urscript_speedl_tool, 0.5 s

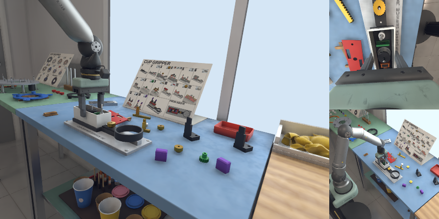R -247 187 615, 0 100 0, -59 0 -81, 57. Base. Camera 246, 2 25 97, 100 -8 0

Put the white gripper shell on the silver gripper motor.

speedl(in_tool([0.000, 0.000, 0.001, 0.00, 0.00, 0.00]), a=5)
rq_move(88)
set_base([0.000, 0.000, 0.000])
